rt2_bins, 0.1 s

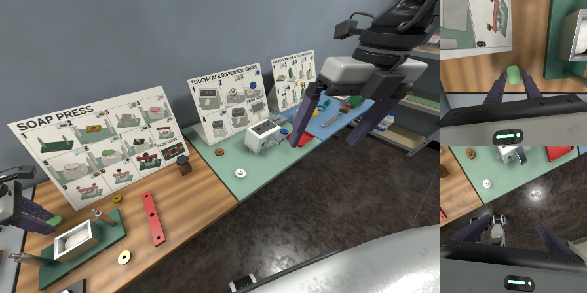R 321 -330 1047, 0 0 -100, -28 -96 0, 128. L 459 426 795, 0 0 -100, -90 -44 0, 44. Base. Camera 148 -25 1277, 68 -22 -70, -30 -95 0

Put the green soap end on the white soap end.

0 128 128 128 128 128 128 0 128 128 128 128 128 128 171 128 128 128
